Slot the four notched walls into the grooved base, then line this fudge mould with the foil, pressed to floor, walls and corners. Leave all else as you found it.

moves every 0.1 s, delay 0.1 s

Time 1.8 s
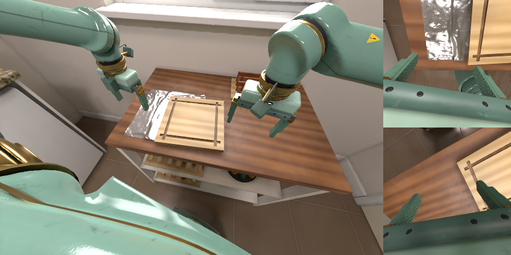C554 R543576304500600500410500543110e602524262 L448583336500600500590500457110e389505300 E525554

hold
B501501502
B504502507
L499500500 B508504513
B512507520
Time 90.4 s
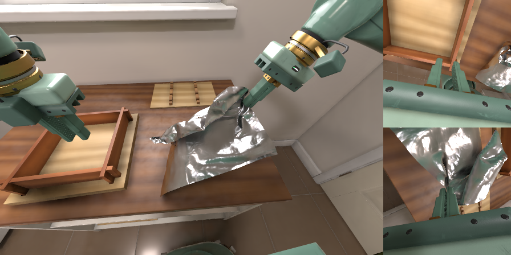C550 R538557316453588494412453496001e622530283 L440557291500600500599500513020e379511253 E490550

R510519501
R510519500
R510519499
R511518499
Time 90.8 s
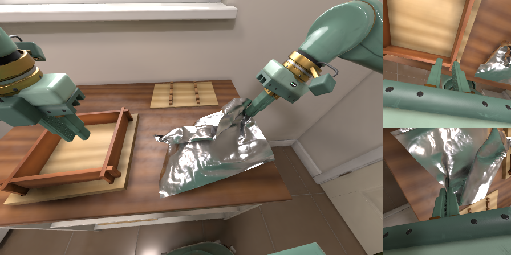C550 R542565316453588494412453495001e625533279 L440557291500600500599500513020e379511253 E490550

R510516500
R506510500
hold
hold
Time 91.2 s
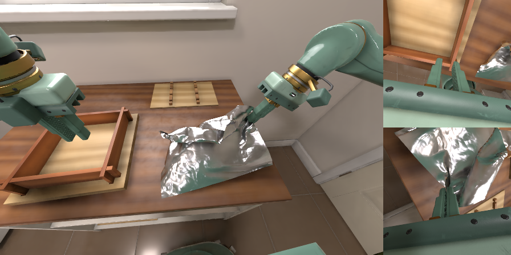C550 R546571316453588494412453496001e627536275 L440557291500600500599500513020e379511253 E490550

R500499499
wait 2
R498509499
R495518499
R494522500
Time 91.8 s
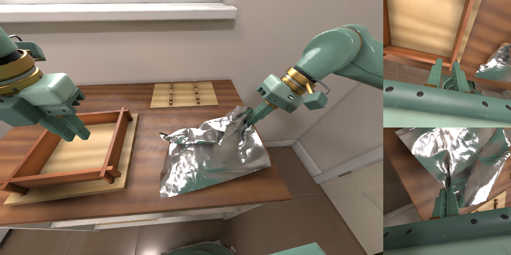C550 R545574316453588494412453496001e627536275 L440557291500600500599500513020e379511253 E490550

R495522500
R496522499
R496522499
R495522499
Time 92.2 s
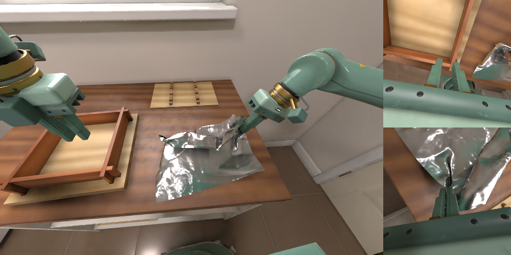C550 R543584316453588494412453496001e627539276 L440557291500600500599500513020e379511253 E490550

R496520499500500500515 L503500499500500500530
R498512499 L514502497
R501502500 L528504494
R506490501 L539505493
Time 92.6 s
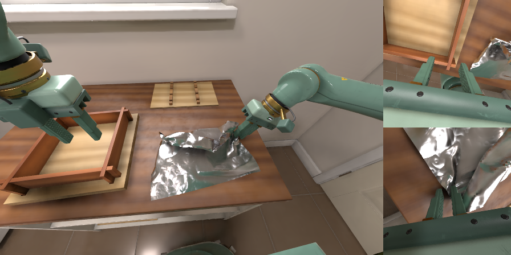C550 R541591316453588494412453496016e626542277 L444558290499600500599501513050e380510254 E490550

R510481501 L545505492
R511476499501501499500 L547505491
R510474495501500498500 L548505491e534493529
R505471487501500493500 L548506492
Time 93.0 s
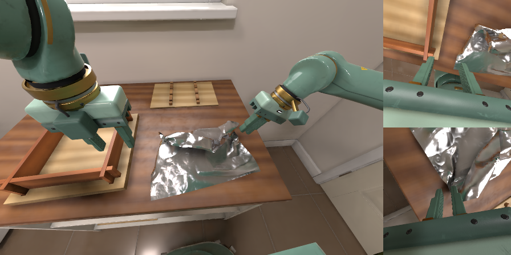C550 R545583316454589495411454496016e628540275 L463560287499600500599501513050e392505265 E490550

R499468479501500487500 L546507493
R495467473502500483500e487478518 L539505494
R493468470502500482500 L529503496
R487476469502500481500 L516502498
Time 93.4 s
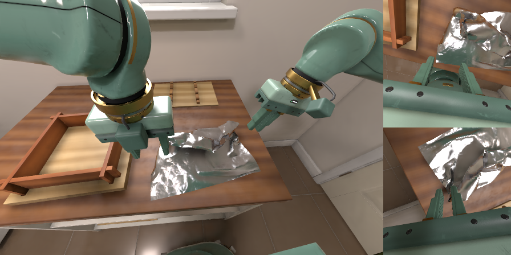C550 R545569306472596497404472495016e626533278 L481563284499600500599501513050e408502276 E490550

R480485469502500482500
R477492473502499485500
R480496479501499488500 L500499499
R489499488500500493500
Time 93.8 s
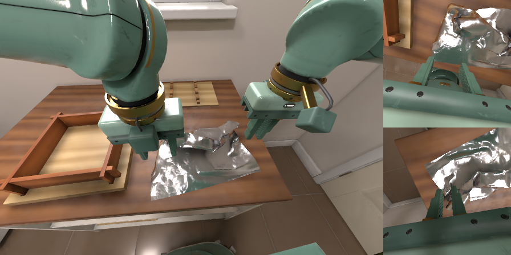C550 R538563296494600500400494495016e612523291 L483563284499600500599501513050e412502277 E490550

R496500495
R500500498500500500500
hold
R498501499500500502534 L500502500500500500525
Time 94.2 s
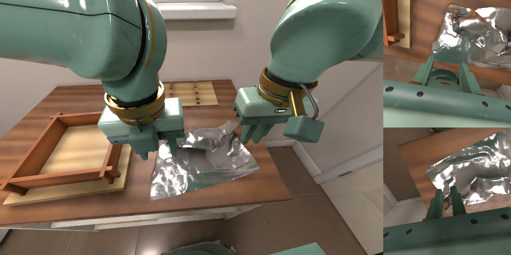C550 R535563293500600500400500495016e606520295 L484563284500600500599500513050e412502277 E490550

R489507493499500507500 L503512500
R479515488498500513500 L507524500
R474520485498499516500 L508533499
R475522486498500515500 L508536498
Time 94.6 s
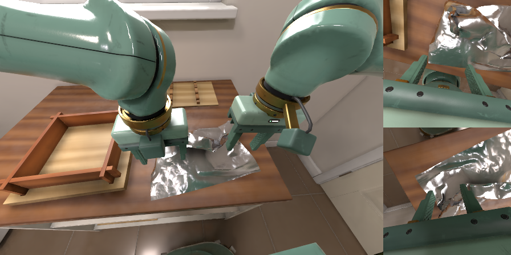C550 R529568289487599499401487495050e607525296 L485571284499600500599501513075e413505280 E490550

R480525490499500510500 L506532498e507524512
R484528494 L505527499500501499500
R487528498 L502524500
R489525501 L501523500
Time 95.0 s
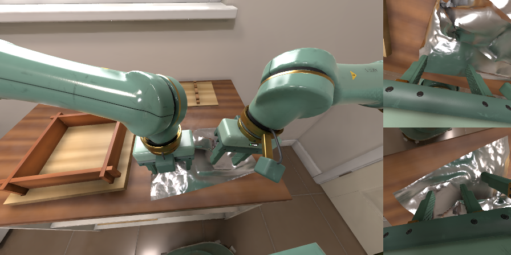C550 R521579286476597498403476494050e605535299 L488585284500600500599500512075e417515285 E490550

R492516506 L501522499501500500500
R496507511 L500520499
R497500514 L500511499
R497495515
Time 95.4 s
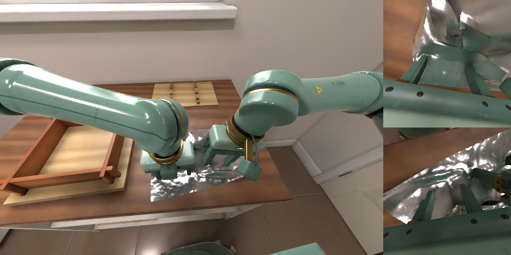C550 R518586290476597497403476495050e602539300 L488593284500600500599500512075e418522287 E490550

R496490516
R496487516
R497486516
R497485516
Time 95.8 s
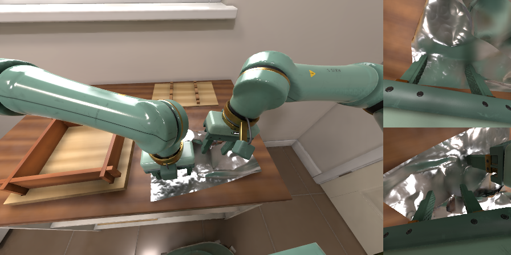C550 R516581297476597498403476494050e601537301 L488593284500600501599500512075e418522287 E490550

R497486517
R497488518
R497492519
R497494520
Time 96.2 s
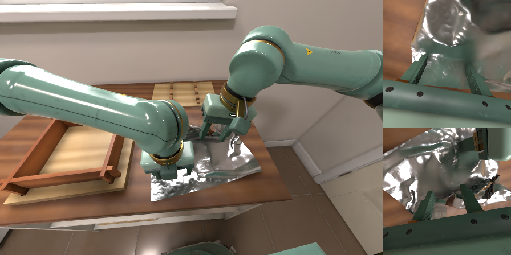C550 R515576305476597497403476494050e600534302 L488593284500600501599500512075e418522287 E490550

R497495521
R497496520
R497499520500500500500
R497501521
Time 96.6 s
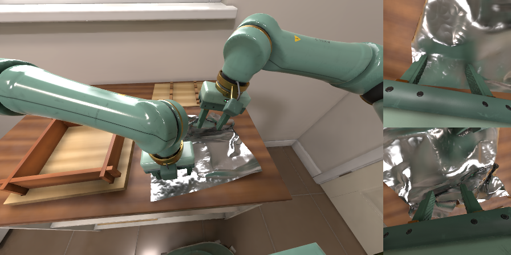C550 R514574314476597497403476494050e598532303 L488593284500600501599500512075e418522287 E490550

R497503521
R497504520
R497506520
R497508519
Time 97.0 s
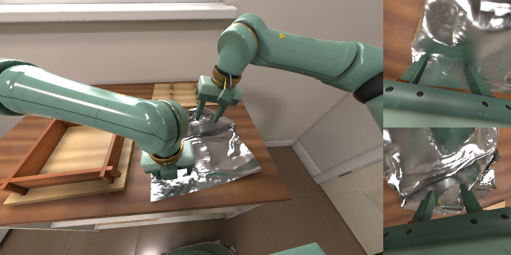C550 R513576323476597497403476494050e595532304 L488593284500600501599500512075e418522287 E490550

R498510518
R498511516
R499507509
hold
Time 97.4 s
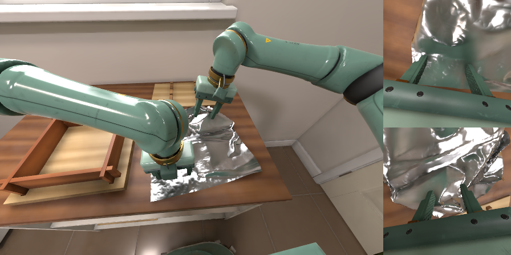C550 R512580330476597497403476495050e592534306 L488593284500600501599500512075e418522287 E490550

hold
hold
R503490502
R507482505500500500530
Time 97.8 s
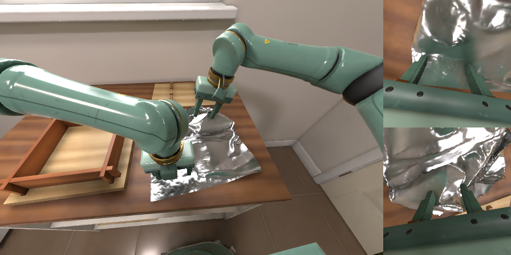C550 R512580330476597497403476494050e592534306 L488593284500600501599500512075e418522287 E490550

R510480508
R512483512
R516484519
R520485524
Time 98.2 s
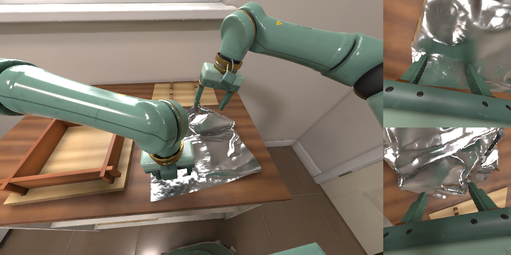C550 R516572335476597497403476494080e594530305 L488593284500600501599500512075e418522287 E490550

R519487524
R514490519
R508495510
hold
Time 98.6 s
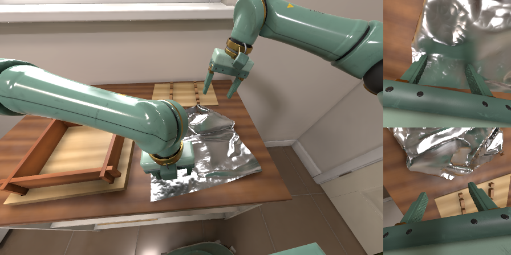C550 R524567344476597497403475494080e595526304 L488593284500600501599500512075e418522287 E490550

R500499500
hold
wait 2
R494500496499508499460
R489501492498515497460
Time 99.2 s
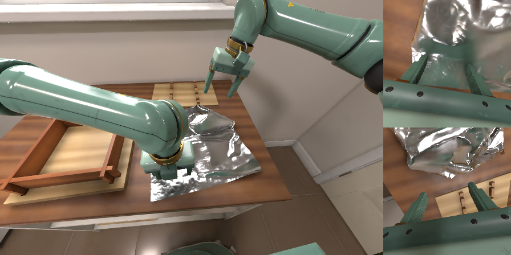C550 R524567344476597497403476494080e595526304 L488593284500600501599500512075e418522287 E490550

R487501490497518496460
R489500491497518496460
R489499491497518496500
R488500490497518496500
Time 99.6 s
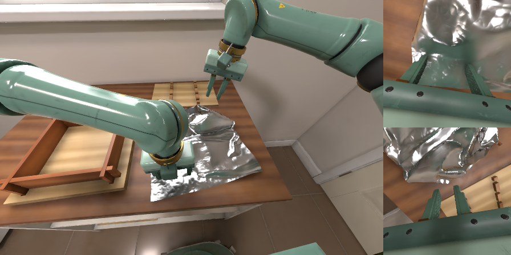C550 R520568341480598499403480517026e591526305 L488593284500600501599500512075e418522287 E490550

R488500490497518496500
R489500490497518496500
R489501490498518497500
R489503490498518497500
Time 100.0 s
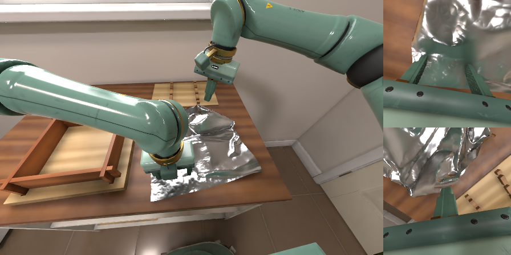C550 R514568337486599499412488546000e586525307 L488593284500600501599500512075e418522287 E490550

R489505490499518496500
R488506491499518496500
R488507490499518497500
R489507490500518497500
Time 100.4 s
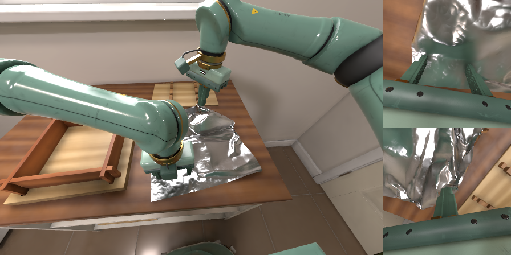C550 R509570333491600500427494569000e581525309 L488593284500600501599500512075e418522287 E490550

R489507489500518496500
R489508489499519496500e485509504
R490509490499518497500e488508503
R492510492500515497500e490506502
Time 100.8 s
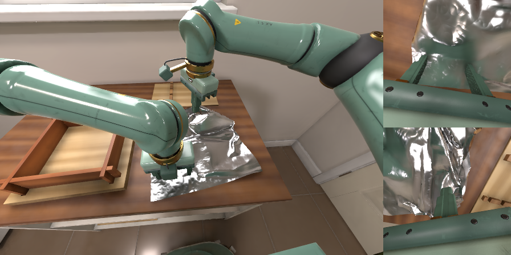C550 R504573328497600501449498586000e575527310 L488593284500600501599500512075e418522287 E490550

R495514494500509498500e493509502
R496517498
R499518502
R500517504
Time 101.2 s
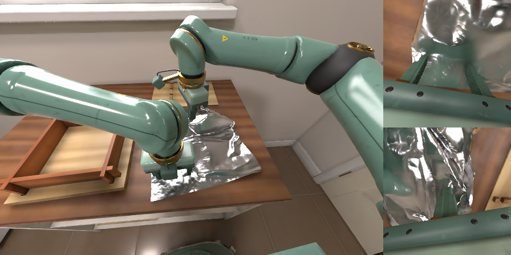C550 R501578326500600500462500593000e572531311 L488593284500600501599500512075e418522287 E490550

R500515506
R499513508
R499512508
R500512508
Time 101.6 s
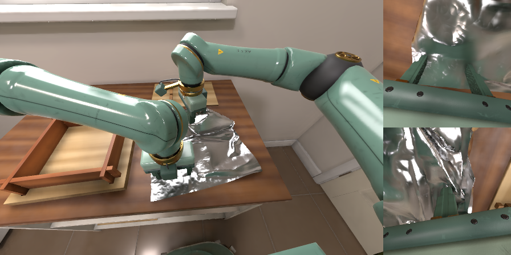C550 R501586328500600500462500593000e571535311 L488593284500600501599500512075e418522287 E490550

R500511508
R500509507
R501506504
hold
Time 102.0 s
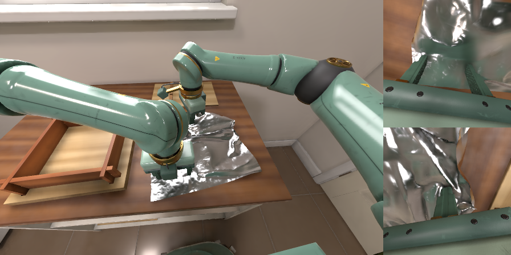C550 R501591332500600500462500593000e570538312 L488593284500600501599500512075e418522287 E490550

hold
hold
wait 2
R499499507
R499499515
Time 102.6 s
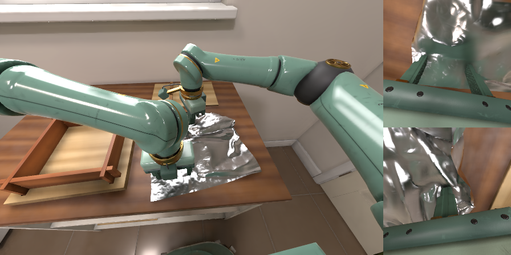C550 R501592333500600500462500593000e570538312 L488593284500600501599500512075e418522287 E490550

R498499517
R498500517
R499500517
R499500517
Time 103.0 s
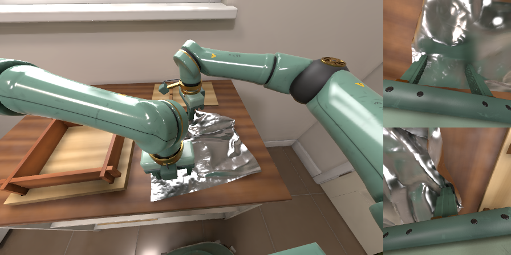C550 R501592340500600500462500593000e567537312 L488593284500600501599500512075e418522287 E490550

R499500517
R499499516
R500495514
R500491510
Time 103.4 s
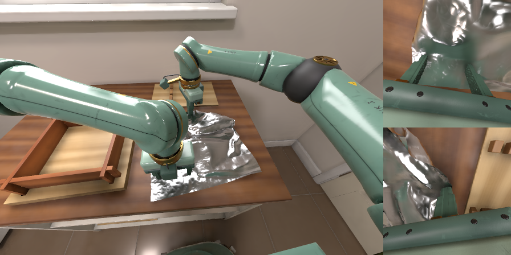C550 R500592347500600500462500593000e563536312 L488593284500600501599500512075e418522287 E490550

R500484504
R501479498500500500540
R504477492500502500540
R507478486500504500540
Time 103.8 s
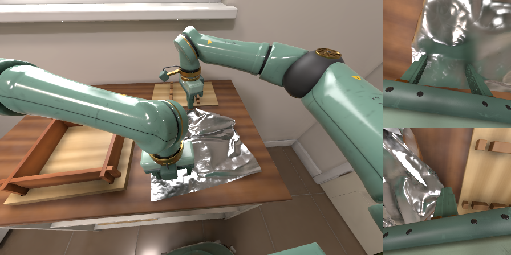C550 R500586349500600500462500593005e562532312 L488593284500600501599500512075e418522287 E490550

R512478477500507500524e522493498
R517479468500510500500
R517481469500510500500
R513484475499508500500
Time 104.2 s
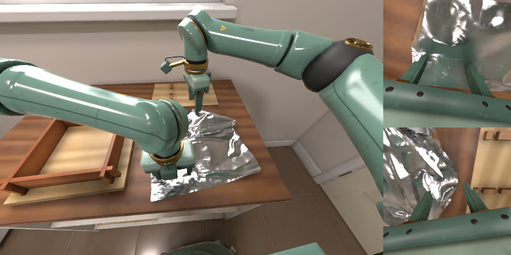C550 R505576340500600501472499596060e571529311 L488593284500600501599500512075e418522287 E490550

R508492486
R503498495
hold
hold
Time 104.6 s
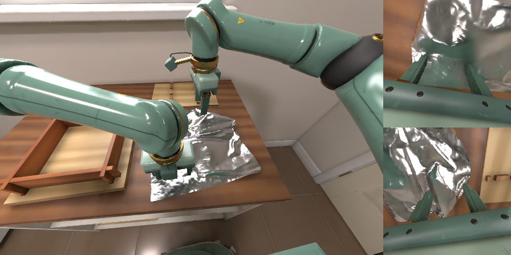C550 R509572333500600501479499598060e577527310 L488593284500600501599500512075e418522287 E490550

hold
R508499502500512500520
R516499505500524500500
R519498506500528500500
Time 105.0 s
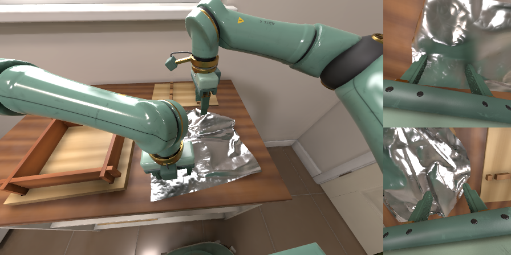C550 R510572334500600500485500599071e578527310 L488593284500600501599500512075e418522287 E490550

R518498506500528500500
R518498506500527500500
R519498505500528499500
R517498504500528499500
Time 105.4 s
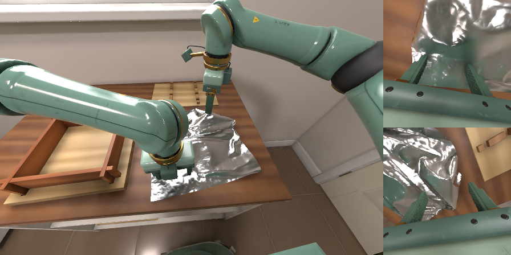C550 R518572336500600500527500596080e584529308 L488593284500600501599500512075e418522287 E490550

R513499502500527500500e509508498
R510501500500527500500
R507502499500527500500 L500500500500500500525
R505502499500527500500 L503489501
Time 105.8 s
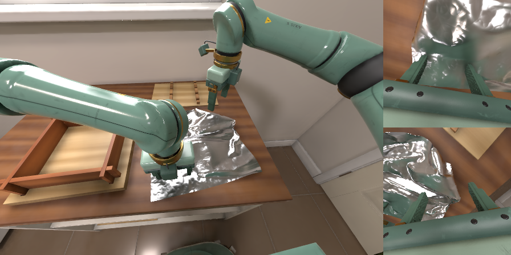C550 R524571337500600500564500577080e588531307 L488593284500600501599500512075e418522287 E490550

R504503498500527500500 L509478504
R504503497500528500500 L522477510
R503503496500528500500 L535484516e532495507
R503505496500527500500 L541492519
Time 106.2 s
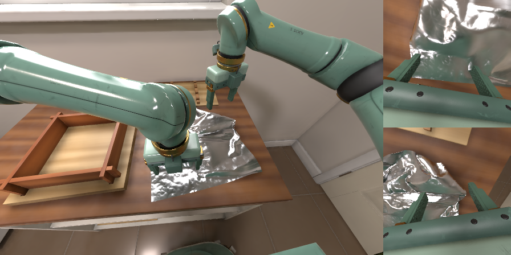C550 R526573337500600500590500544080e590534307 L493586286500600501599500512100e422517287 E490550

R502505495500527500500 L542498518
R502505496500527500500 L538501515
R501504496500527500500 L532504512
R500505496500527500500 L520510508
